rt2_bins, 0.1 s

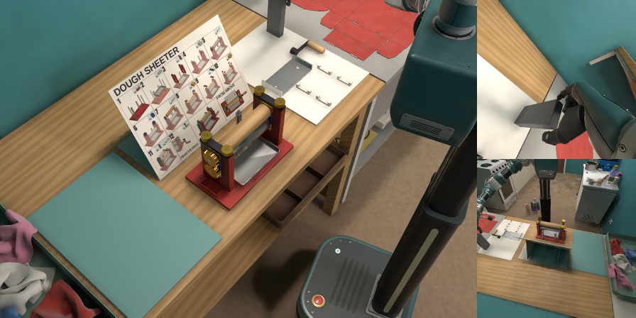R 599 -522 161, -7 -25 -97, 96 -28 0, 52, tips 15 1 124, 14 93 126, 7 43 74, -10 40 66, -22 39 60. Base. Camera 90 884 1220, 25 -55 -80, -91 -42 0

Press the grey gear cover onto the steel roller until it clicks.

0 128 128 128 128 128 128 131 128 129 128 128 128 128 128 128 128 128 128 128 128 128 128 128 128 128
